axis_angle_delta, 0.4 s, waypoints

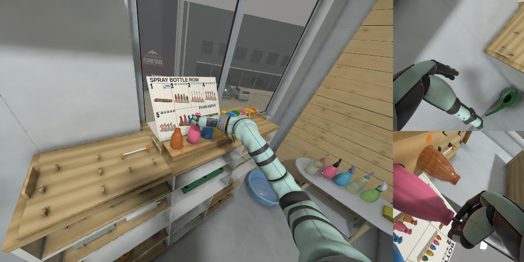R 640 -333 156, 98 -7 -21, 9 99 9, 0, tips 15 30 90, 16 45 92, 5 36 57. L 411 372 336, 0 0 -100, -100 0 0, 81, tips 13 10 103, 18 -89 104, 3 -90 105. Base. Head -31 19. Camera 225 -49 415, 68 -49 -55, -50 -85 15

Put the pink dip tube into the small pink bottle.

right position: 0.0 0.0 -0.2; rotation: -0.11 0.99 0.11 0.1; gripper: 0.1; thumb: 0.0 -0.2 0.0; index: 0.0 0.2 0.1; middle: 0.0 0.0 0.0
left position: 0.0 0.0 0.0
base: 0.0 0.0 0.0
